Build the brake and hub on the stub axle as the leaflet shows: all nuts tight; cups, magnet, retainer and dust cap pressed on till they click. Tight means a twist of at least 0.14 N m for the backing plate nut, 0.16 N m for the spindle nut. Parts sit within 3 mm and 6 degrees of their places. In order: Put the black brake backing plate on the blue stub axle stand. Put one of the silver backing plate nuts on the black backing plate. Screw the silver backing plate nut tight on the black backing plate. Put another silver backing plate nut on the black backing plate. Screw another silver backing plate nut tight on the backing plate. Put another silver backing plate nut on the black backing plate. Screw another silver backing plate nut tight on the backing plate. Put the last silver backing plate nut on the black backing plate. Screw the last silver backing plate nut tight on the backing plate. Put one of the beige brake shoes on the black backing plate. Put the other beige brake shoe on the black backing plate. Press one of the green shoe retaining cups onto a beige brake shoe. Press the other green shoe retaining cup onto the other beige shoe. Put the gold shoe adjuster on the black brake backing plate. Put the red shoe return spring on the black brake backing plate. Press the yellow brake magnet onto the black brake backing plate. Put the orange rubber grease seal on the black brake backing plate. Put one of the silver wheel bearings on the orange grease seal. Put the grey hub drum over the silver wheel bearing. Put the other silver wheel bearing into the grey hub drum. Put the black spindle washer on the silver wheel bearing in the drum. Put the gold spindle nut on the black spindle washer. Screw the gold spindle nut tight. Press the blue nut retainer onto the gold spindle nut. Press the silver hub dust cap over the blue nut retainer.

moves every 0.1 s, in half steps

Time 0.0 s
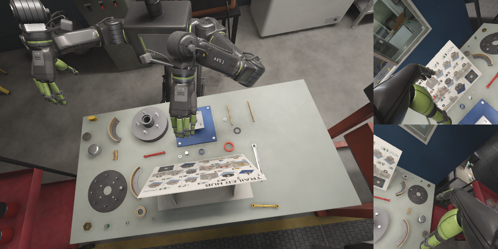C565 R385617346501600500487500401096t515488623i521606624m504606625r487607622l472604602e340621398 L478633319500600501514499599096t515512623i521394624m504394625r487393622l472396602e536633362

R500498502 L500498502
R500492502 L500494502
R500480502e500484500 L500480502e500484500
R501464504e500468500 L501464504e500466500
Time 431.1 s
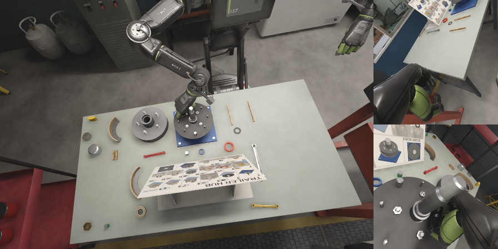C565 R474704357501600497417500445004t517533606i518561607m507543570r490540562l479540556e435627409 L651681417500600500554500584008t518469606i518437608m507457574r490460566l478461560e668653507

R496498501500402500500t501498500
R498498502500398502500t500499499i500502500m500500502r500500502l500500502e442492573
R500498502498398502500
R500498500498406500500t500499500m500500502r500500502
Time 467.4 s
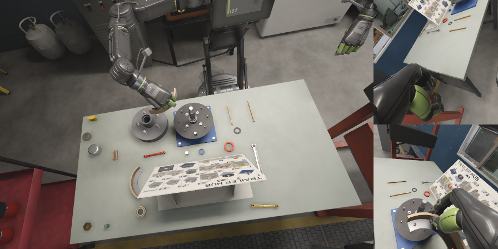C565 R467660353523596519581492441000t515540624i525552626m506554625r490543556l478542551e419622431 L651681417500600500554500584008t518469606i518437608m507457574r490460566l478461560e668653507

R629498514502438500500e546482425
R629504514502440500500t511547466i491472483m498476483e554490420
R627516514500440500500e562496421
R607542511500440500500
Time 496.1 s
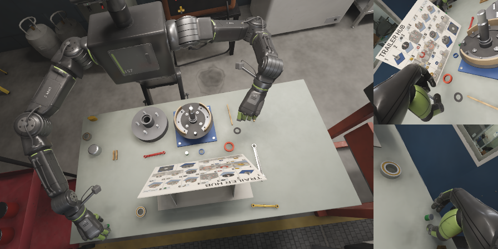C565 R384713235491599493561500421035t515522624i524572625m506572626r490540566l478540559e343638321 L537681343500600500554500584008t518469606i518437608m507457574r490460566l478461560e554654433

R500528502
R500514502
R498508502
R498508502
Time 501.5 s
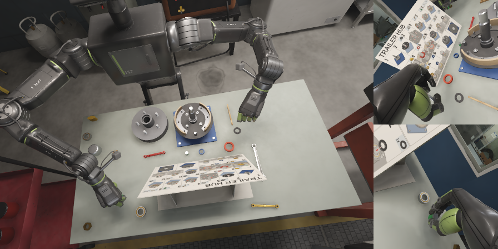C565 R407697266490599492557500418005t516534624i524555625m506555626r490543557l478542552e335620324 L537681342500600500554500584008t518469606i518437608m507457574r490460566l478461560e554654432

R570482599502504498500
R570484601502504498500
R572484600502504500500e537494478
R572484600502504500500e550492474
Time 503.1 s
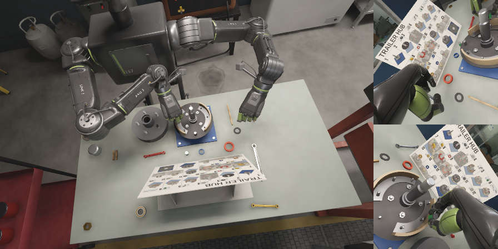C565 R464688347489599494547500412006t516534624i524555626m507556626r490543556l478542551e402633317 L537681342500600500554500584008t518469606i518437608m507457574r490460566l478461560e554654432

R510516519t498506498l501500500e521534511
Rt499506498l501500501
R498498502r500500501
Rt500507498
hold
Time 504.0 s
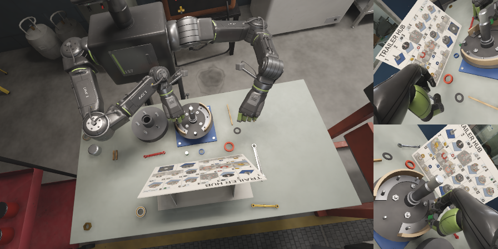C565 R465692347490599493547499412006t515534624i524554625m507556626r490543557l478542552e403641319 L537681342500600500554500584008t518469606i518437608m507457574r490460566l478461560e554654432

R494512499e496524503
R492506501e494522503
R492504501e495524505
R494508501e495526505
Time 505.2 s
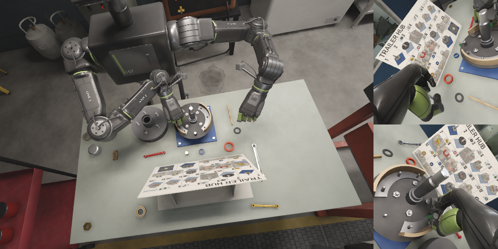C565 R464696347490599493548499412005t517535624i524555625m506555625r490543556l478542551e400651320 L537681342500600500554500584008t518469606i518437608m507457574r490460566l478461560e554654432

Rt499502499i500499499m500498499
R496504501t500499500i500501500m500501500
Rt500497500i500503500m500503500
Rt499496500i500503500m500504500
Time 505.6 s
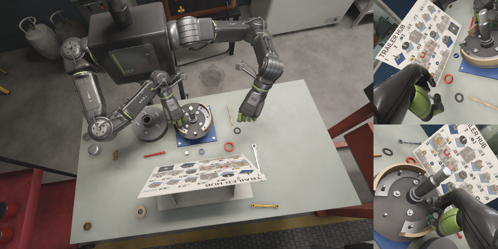C565 R464697347490599493548499412008t518534623i524558626m506557625r490543556l478542551e400653321 L537681342500600500554500584008t518469606i518437608m507457574r490460566l478461560e554654432

hold
hold
Rt498496501
R496498501t498495501
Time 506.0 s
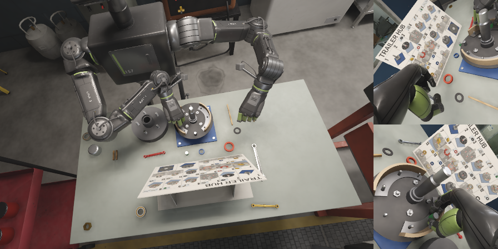C565 R464697347490599493548499412010t518533623i524559625m506559626r490543556l478542551e400653321 L537681342500600500554500584008t518469606i518437608m507457574r490460566l478461560e554654432

R496496501e503506504
R496490501t497495501m499500500e503512506
R496478501t497495501
R496470501t496501501i499495500m500495500r500497510l501497509
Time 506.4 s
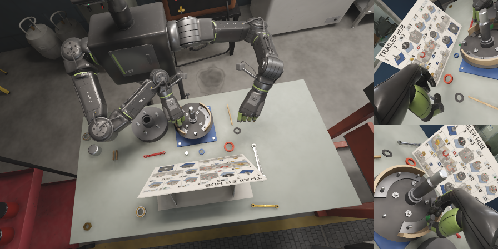C565 R464694347490599494547499412013t518531624i524559625m505559626r490543557l478541551e399654321 L537681342500600500554500584008t518469606i518437608m507457574r490460566l478461560e554654432

R496474501502488496500t497502501
R498486500505474493500t498503501i499494500m501494500
R498494498505468491500t500505500i500495500m501495500
R500494498505468491500t500506500i500496500
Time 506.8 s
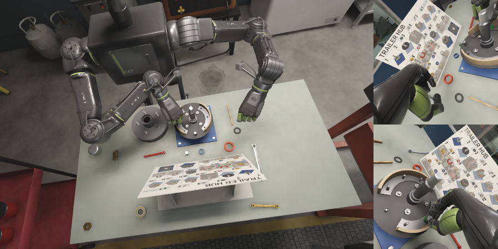C565 R464692347496600496563500422002t515535625i524552626m507552626r490540566l479539560e393652319 L537681342500600500554500584008t518469606i518437608m507457574r490460566l478461560e554654432

R500492500507468491500t500506500
R500494500507470493500t500505500
R498502500505482495500t500504500
R498510502t500505498i499497499m499497498r500500499l500501499
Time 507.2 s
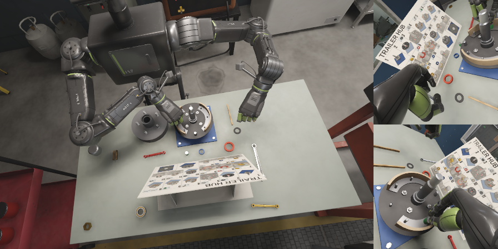C565 R465692346500600500575500434000t515540625i524551626m507551626r490540566l479539560e384652317 L537681342500600500554500584008t518469606i518437608m507457574r490460566l478461560e554654432

R498512502t500508497i499496498m499496498r500500498l500501498
R498510502500500500500t501510496i499495498m499495497r500500497l501500497
R498508502t501511496i499495498m500495498r500500497l501500497
R498508502r500500497
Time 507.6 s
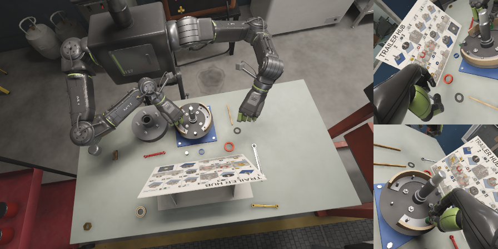C565 R465694347500600500575500434000t515542624i524550625m506549625r490540563l479539556e384653317 L537681342500600500554500584008t518469606i518437608m507457574r490460566l478461560e554654432

Rr500500497l500500498
Rm499496498r500500497l500500498
Rr500500497l500500498
Rr500500497l500501498
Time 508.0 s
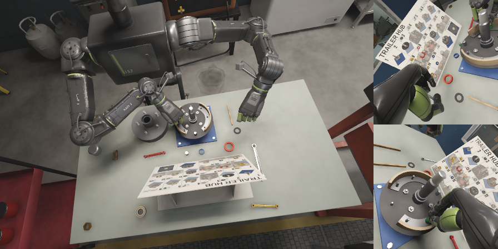C565 R465694347500600500575500434000t514542624i524549625m506549625r491540559l479539554e384653317 L537681342500600500554500584008t518469606i518437608m507457574r490460566l478461560e554654432

Rl500501498
R498510500r500501498l500501498
hold
R496512500r499501499l500501499
Rr499501499
Rl500501499
Rr500502499
R498510500t502515494i498493497m500493496r500502500
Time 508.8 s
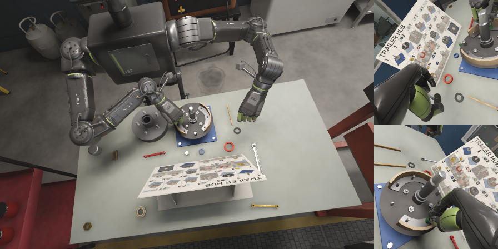C565 R465694347501600500575500434000t514542624i524549625m506549625r490542556l478542551e383653317 L537681342500600500554500584008t518469606i518437608m507457574r490460566l478461560e554654432

R498500500t505530485i496485493m499486492r500501501l500499501e506492499
R498486500t508544470i493478487m497479485
R498468500t509545467i493475485m497478484l500500501
R494454499r500501499
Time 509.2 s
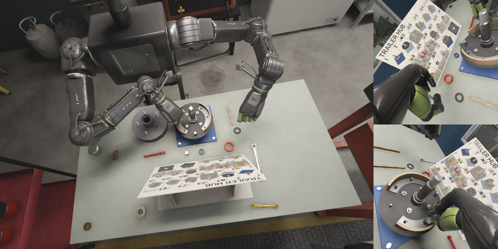C565 R465690346500600501575500434000t515547622i524549625m506547624r490542557l478541552e384651317 L537681342500600500554500584008t518469606i518437608m507457574r490460566l478461560e554654432

R481448492i493476485l501501499
R465450477t508540469i492477486
R439462456t505530481i494483491m498485490l501500500
R415474437498500500500r500499501
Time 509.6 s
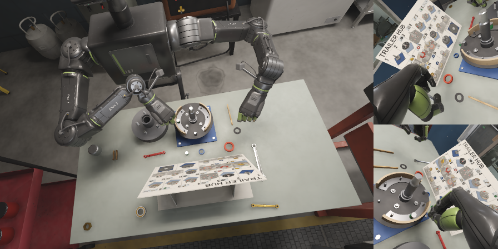C565 R456681339500600500575500434000t515548622i524548625m506547623r490543556l479542551e375645315 L537681342500600500554500584008t518469606i518437608m507457574r490460566l478461560e554654432

R402486429i494484491l500499501e363476513
R400492429t505529483i494484492m498486491
R402496429l500500501
R404496432t505530481i494483491m498485490
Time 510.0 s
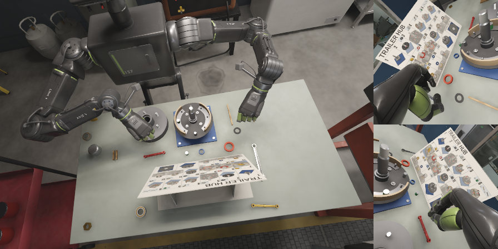C565 R435679323501600501575500434000t516547622i524549625m506547624r490542557l478541552e345642320 L537681342500600500554500584008t518469606i518437608m507457574r490460566l478461560e554654432

R402498431498502502500t504529482i494483491m498486490
R400498431t505532480i494482490m498484490
R397498437t508541469i492476486m498479485l500500499
R392498446r500501499
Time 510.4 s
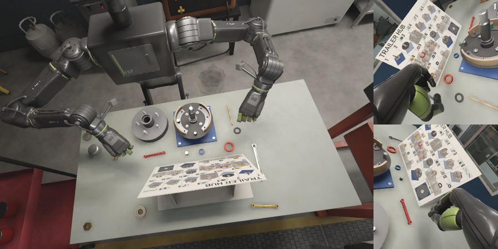C565 R414679308500600500575500433000t515549621i524548625m506547624r490542557l478541552e322638334 L537681342500600500554500584008t518469606i518437608m507457574r490460566l478461560e554654432

R386500460t506534477i494480489m498483488
R383500471500500502500t506531479i494483490m499484489
R381502487t505530481i494484491m499485490
R379502499t506531480i494482491m499484490r500499501l501500501
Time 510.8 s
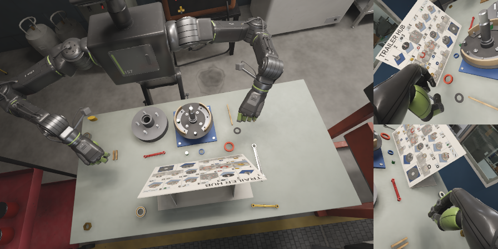C565 R389680303500600501575500433000t515549621i524548624m505547623r490543557l478541551e306634354 L537681342500600500554500584008t518469606i518437608m507457574r490460566l478461560e554654432

R378502509t506533477i494481489m499483488
R379504515500502502500t506531480i494483491m499484490
R381506519
R381504519t506533478i494481490m499483489
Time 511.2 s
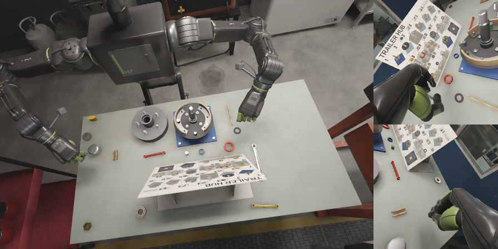C565 R363681306501600500574500433000t515549621i523548625m505547623r490542558l479541552e297627376 L536681342500600500554500584008t518469606i518437608m507457574r490460566l478461560e554654432

R387504518500500502500t506531479i494482490m499484489
R399504516t506530480e494486564
R420502514t506530481i494484491m499485490e498496548
R442500509t506532479i494483491m499484489e500494530
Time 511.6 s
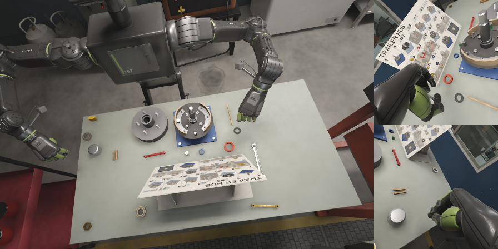C565 R343681309501600500574499433000t515549621i524547624m505547623r490542558l479541552e296623391 L536681342500600500554500584008t518469606i518437608m507457574r490460566l478461560e554654432

R469502504
R490500501t506531479
Rt505529481i494483491m499485490
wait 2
Ri494484491
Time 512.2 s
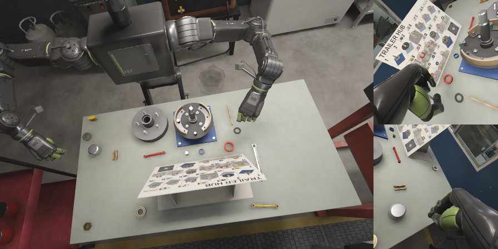C565 R340681309500600500574500433000t515549621i524547624m505547623r490542558l479541552e296623393 L536681342500600500554500584008t518469606i518437608m507457574r490460566l478461560e554654432

R502500500
Rt506530481i494484491m499484490
Rt506532479i494483491m499483489
hold
Rt506531480i494483491m499484489
Rt505529481i495483491m499485490
hold
Rt506530481m499484490
Rt506530480i495482490 Le495520495
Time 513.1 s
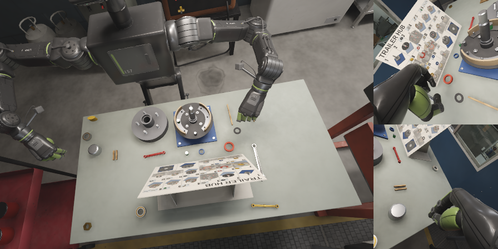C565 R341682309500600500574500433000t515549621i523548625m505547623r490542558l479541552e296623393 L536681342500600500554500584008t518469606i518437608m507457574r490460566l478461560e554654432

Rt506530481 Le489538489
Ri495483491 Le486544484
Ri495483491 Le484544482
Rt506529481i495484491m499485490 Le483546478
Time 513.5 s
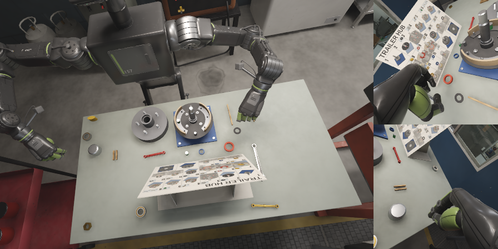C565 R341681309500600500574500433000t515549621i523547624m505547623r490542558l479541552e296623393 L536681342500600500554500584008t518469606i518437608m507457574r490460566l478461560e551662429

Rt505528482 Le483544476
Rt506529481m499484490
Rt506532478i494482490m499483489
hold
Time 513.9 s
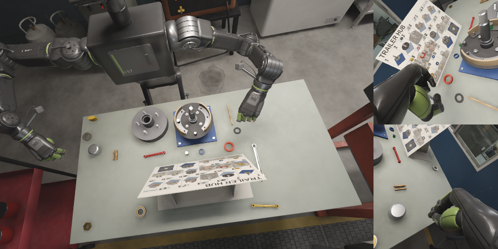C565 R341682309500600500574500433000t515550621i523547624m505547623r490542558l479541552e296623393 L536681342500600500554500584008t518469606i518437608m507457574r490460566l478461560e549668426

hold
Rr499500499
hold
B500501499
B498506496
R502498500 B494515492
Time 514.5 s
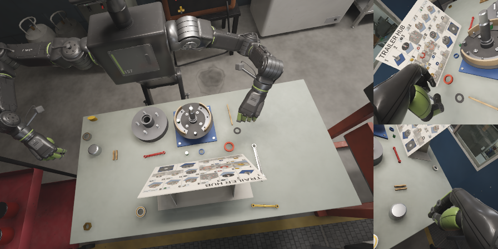C565 R341682310501600500574500432000t515550621i523547624m505547623r490542557l478541552e297623394 L537681342500600500555500584008t518469606i518437608m507457574r490460566l478461560e550668426

B490524487
B487532481
B485539476
L504500504 B482546473
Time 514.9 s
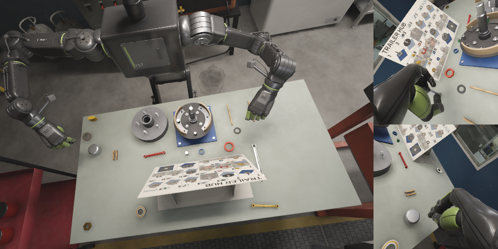C565 R350681323500600500569500428000t515550621i523547624m505547623r490542557l478541552e309623407 L547681343500600500560500580008t518469606i518437608m507457574r490460566l478461560e563668426

B480552470
B479557467
B478561465
B476563463
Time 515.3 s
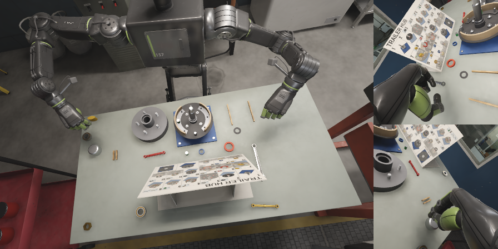C565 R365682344501600500562500421000t515550621i523547624m505547623r490542557l478541552e332623431 L564681344500600500568500574008t518469606i518437608m507457574r490460566l478461560e587668424

B476564462
B476565462
B476564463
B477561465
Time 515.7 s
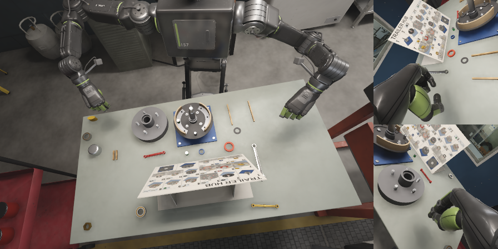C565 R385681365500600500552500415000t515550621i523547624m505547623r490542557l478541552e362623455 L582681343500600500576500565008t518469606i518437608m507457574r490460566l478461560e615668420

B479557467
B480552469
B482546472
B485540476
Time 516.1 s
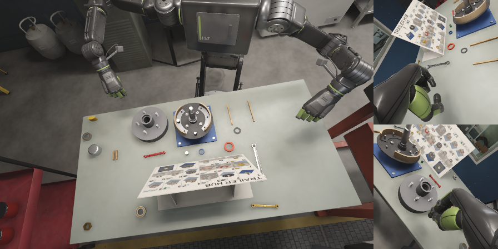C565 R402681380500600500545500410000t515550621i523547624m505547623r490542557l478541552e388623472 L597681340500600500581500558008t518469606i518437608m507457574r490460566l478461560e637668413

B487533481
B490525486
B494516491
B497507496
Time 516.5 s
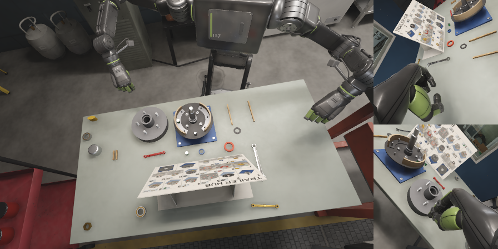C565 R411681386500600500541500409000t515550621i523547624m505547623r490542557l478541552e402623480 L603681338500600500583500555008t518469606i518437608m507457574r490460566l478461560e647668409

hold
hold
hold
hold
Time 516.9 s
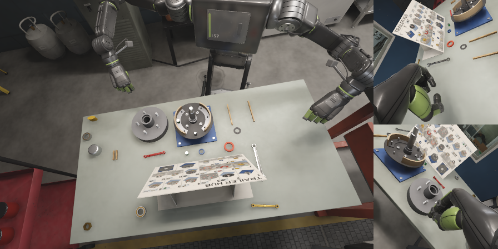C565 R409682385501600500541500409000t515550621i523547624m505547623r490542557l478541552e402623480 L602681338500600500583500555008t518469606i518437608m507457574r490460566l478461560e648668410

hold
hold
hold
hold
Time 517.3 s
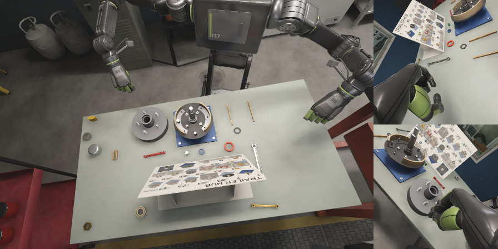C565 R410681385500600500541500409000t515550621i523547624m505547623r490542557l478541552e402623480 L603681338500600500583500555008t518469606i518437608m507457574r490460566l478461560e648668410

hold
L478486496
L452476491500502500500t499506500i499494500
L418484484498510499500t499510501i499491500
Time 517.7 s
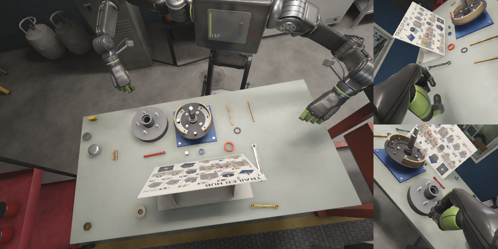C565 R410681385500600500541500409000t515550621i523547624m505547623r490542557l478541552e402623480 L595678337500600500584500554013t517473606i517433608m507457574r490460566l478461560e649665406

L396500481498516499500
L401508481496516499500t500504500
L414510486496514501500t500501499e497460440
L421510488497512503500e476496438
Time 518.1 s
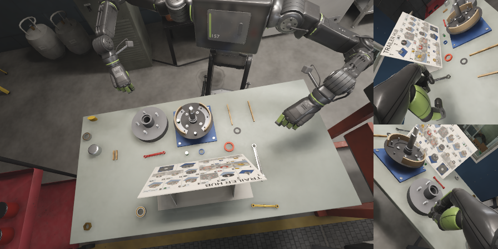C565 R410682385500600500541500409000t515550621i523547624m505547623r490542557l478541552e402623480 L575680333502600499590499544022t517479606i517428608m507457574r490460566l478461560e650654392

L412512484496514501500e446546428
L396514481496518501500e419570417
L386516479496518501500e405566418
L384516480496518501500
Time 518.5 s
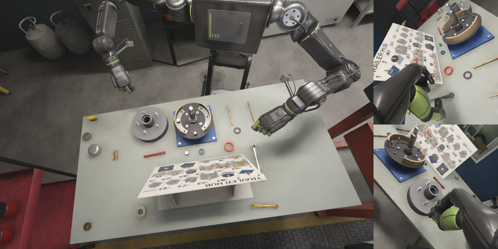C565 R410682385500600500541500409000t515550621i523547624m505547623r490542557l478541552e402623480 L553684328502600496595500532022t517479606i517428608m507457574r490460566l478461560e635665375

L384514482496520501500
L387514483496520499500
L389514483496518499500
L389516483496518501500
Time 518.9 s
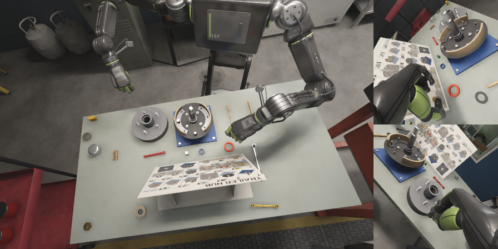C565 R409682385500600500541500409000t515550621i523547624m505547623r490542557l478541552e402623480 L528687323502600494598499518022t517479606i517428608m507457574r490460566l478461560e613672361

L389516483496518501500
L389516483496520501500
L388516481496520501500
L388516481495518504500
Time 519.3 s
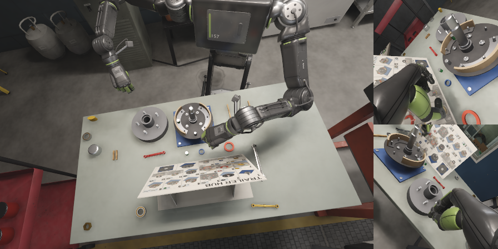C565 R409682385500600500541500409000t515550621i523547624m505547623r490542557l478541552e402623480 L503691319501600492600499504022t517479606i517428608m507457574r490460566l478461560e591672353

L388516481495518504500
L391516482497518503500
L395520483496518501500
L406524484496516501500
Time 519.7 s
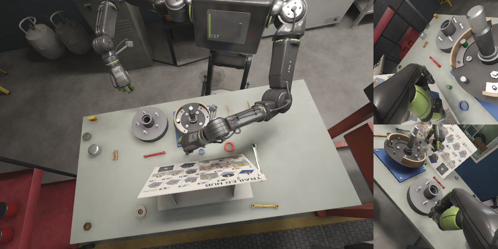C565 R409682385500600500541500409000t515550621i523547624m505547623r490542557l478541552e402623480 L479696314500599489599499490022t517479606i517428608m507457574r490460566l478461560e568667350

L432530489
L461532495499502502500
L486522496
L499508498
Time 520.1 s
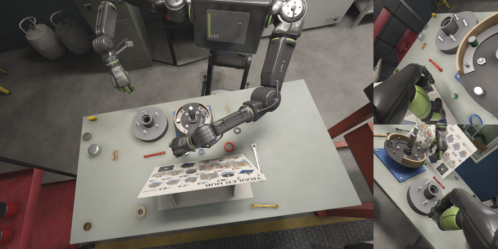C565 R409682385500600500541500409000t515550621i523547624m505547623r490542557l478541552e402623480 L471701313499599488599499488022t517479606i517428608m507457574r490460566l478461560e558665351

hold
hold
hold
hold
L504498501
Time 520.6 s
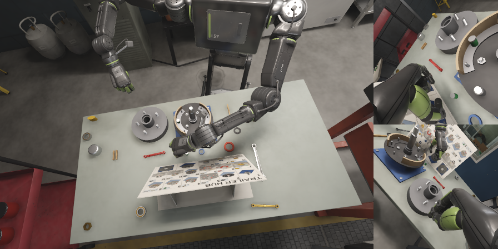C565 R409682385500600500541500409000t515550621i523547624m505547623r490542557l478541552e402623480 L471701313499599488599500488022t517479606i517428608m507457574r490460566l478461560e558665351

L506498500
hold
hold
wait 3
Lt500502504i500497505m499500504
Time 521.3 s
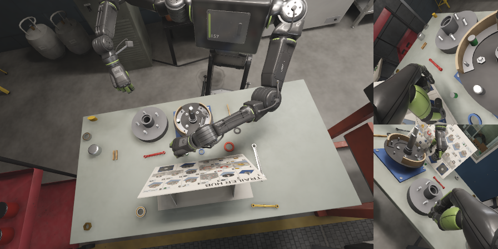C565 R409682385500600500541500409000t515550621i523547624m505547623r490542557l478541552e402623480 L471702312499599488599500488022t517479606i517428608m507457574r490460566l478461560e558665351

Lt501509513i501487514m499496521
Lt502521517i503476516m498479540
Lt499528512i506474510m500446544
Lt498522504i506482502m500447528
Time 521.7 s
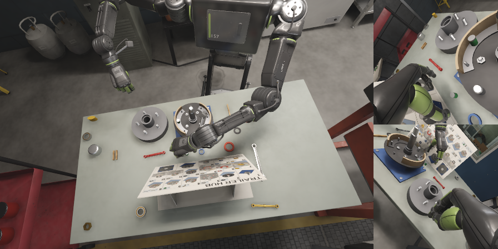C565 R409682385500600500541500409000t515550621i523547624m505547623r490542557l478541552e402623480 L471702312499599488599500488079t517504624i521398625m505421623r490460566l478461560e558665351

Lt497512500i504492499m502460509
Lt498505499m501483500
hold
hold
hold
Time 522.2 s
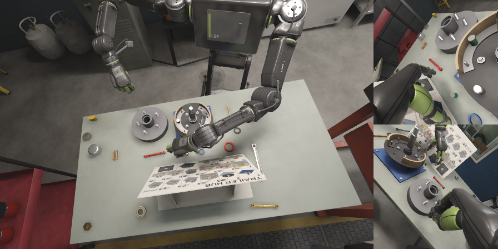C565 R409682385500600500541500409000t515550621i523547624m505547623r490542557l478541552e402623480 L471702312499599488599500488096t515512623i523394624m506394625r490460566l478461560e558665351

L502508501t500491501i500509501m500510500
L501520502t500489501i500512501m500513500
L501526502t500485501i500513500m500512500
L501524502t500487500i500511500m500512500
